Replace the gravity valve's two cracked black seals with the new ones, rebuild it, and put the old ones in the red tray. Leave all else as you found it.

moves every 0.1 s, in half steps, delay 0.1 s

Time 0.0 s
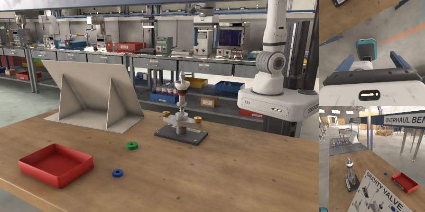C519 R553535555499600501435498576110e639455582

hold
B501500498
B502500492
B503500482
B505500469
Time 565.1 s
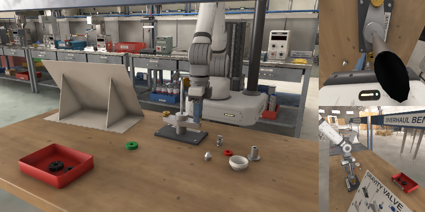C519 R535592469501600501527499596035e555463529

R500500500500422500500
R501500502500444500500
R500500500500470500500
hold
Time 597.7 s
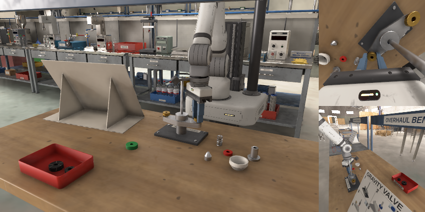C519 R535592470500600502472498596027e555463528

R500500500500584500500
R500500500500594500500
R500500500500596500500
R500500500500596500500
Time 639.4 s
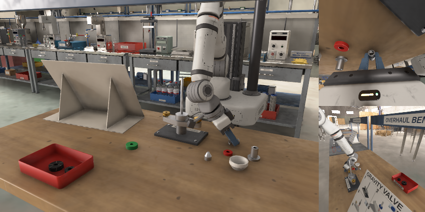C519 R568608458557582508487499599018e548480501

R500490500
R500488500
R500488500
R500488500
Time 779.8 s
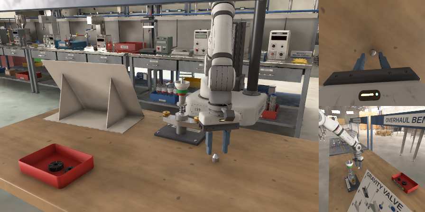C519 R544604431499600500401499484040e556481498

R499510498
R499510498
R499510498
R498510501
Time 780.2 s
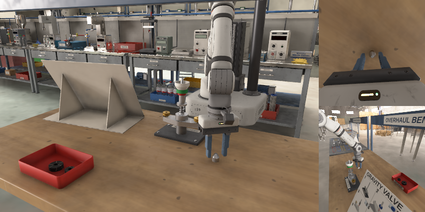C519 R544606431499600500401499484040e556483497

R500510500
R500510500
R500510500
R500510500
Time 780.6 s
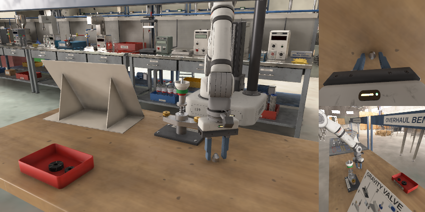C519 R544609431499600500401499484040e556484496

R500508500
R500506500
R500504500
hold
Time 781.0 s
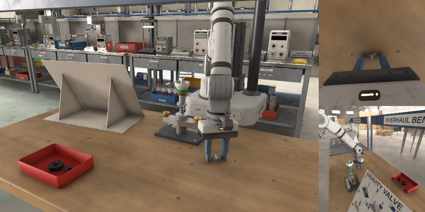C519 R544611431499600500401499484040e555485495

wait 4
R500500500500500500493
hold
hold
R501500502500500500493
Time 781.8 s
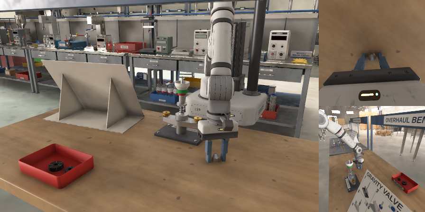C519 R544611431499600500401499484033e555485495

hold
R500498500500500500493
hold
R500500500500500500493
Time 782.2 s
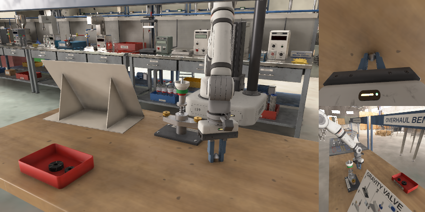C519 R544611431499600500401499484022e555485495

hold
R500500500500500500493
R500500500500500500504
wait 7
R498496501500498500500
R498494501
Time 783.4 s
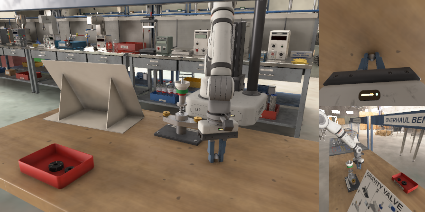C519 R544611431499600500401499484021e555485495

R500492500500498500500
R501490502500496500500
R501486502500494500500
R500484500500494500500
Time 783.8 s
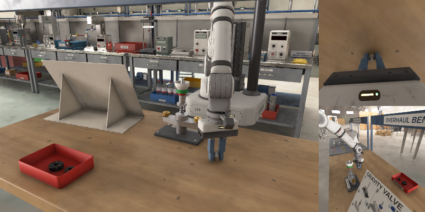C519 R544609431499600500402499481021e556484496

R500484500500494500500
R500486500500494500500
R500484500500494500500
R500484500500494500500
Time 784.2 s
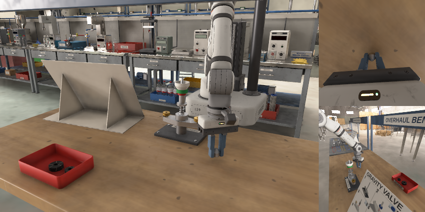C519 R544606431499600500403499477021e556483497

R500484500500494500500
R500484500500494500500
R500484500500494500500
R500484500500494500500
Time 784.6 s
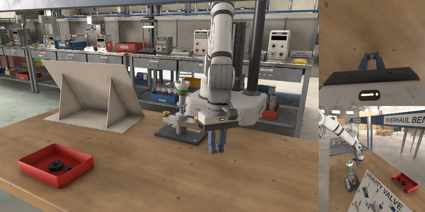C519 R544603431499600500404499473021e556481499

R500486500500494500500
R500486500500496500500
R500486500500496500500
R500488500500496500500
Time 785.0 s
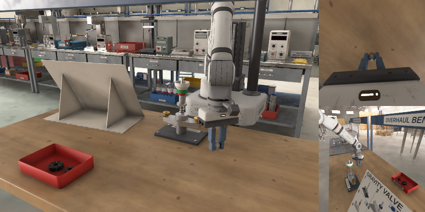C519 R544600431499600500405499469021e556480500

R500492500500496500500
R501494502
hold
hold
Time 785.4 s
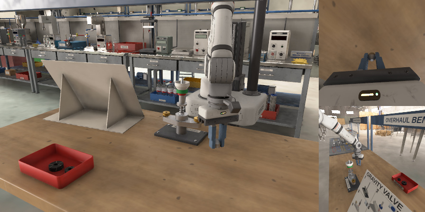C519 R544598431499600500406499467021e557479501

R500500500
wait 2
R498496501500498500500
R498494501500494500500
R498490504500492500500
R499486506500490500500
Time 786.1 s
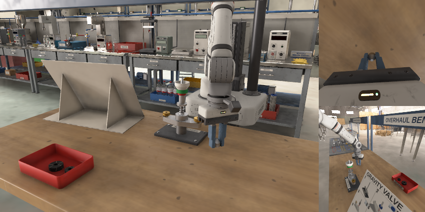C519 R543598431499600500406499465021e556479501

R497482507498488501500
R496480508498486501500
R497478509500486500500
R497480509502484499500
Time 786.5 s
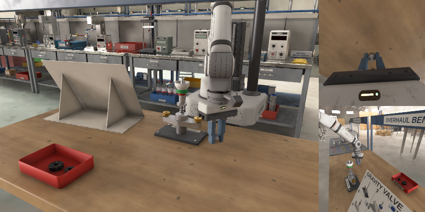C519 R543595433498600499409498458021e557477504

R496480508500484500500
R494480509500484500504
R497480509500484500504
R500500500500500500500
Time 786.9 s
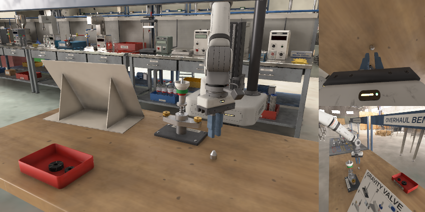C519 R542590434499600499415498448015e557474507

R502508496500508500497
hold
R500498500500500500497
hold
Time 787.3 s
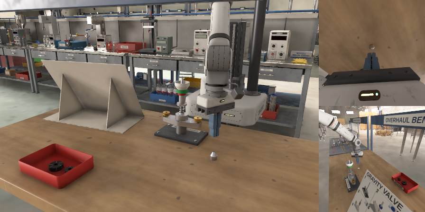C519 R542591434499600499415499448001e557475507

R500500500500500500540
R500502500500496500500
R500502500500490500500
R500504500500482500500
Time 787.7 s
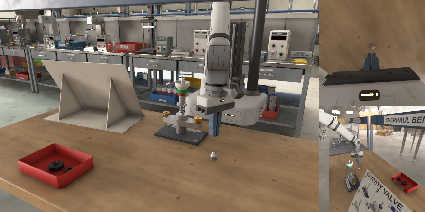C519 R542590434499600499415499447007e557475507

R500506500500474500500
R500508500500468500500
R500508500500464500500
R500508500500464500500
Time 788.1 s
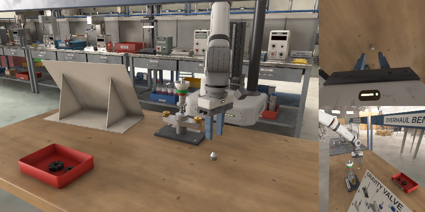C519 R542592434499600499426499433040e556475506

R501508502500462500500
R503508501500462500500
R502508499500462500500
R499508498500464500500
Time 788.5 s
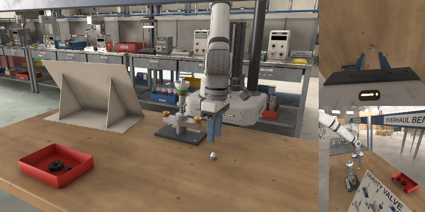C519 R542594434499600499447499415040e556476505

R500508500500464500500
R500508500498462501500
R502508499498462501500
R500508500500462500500
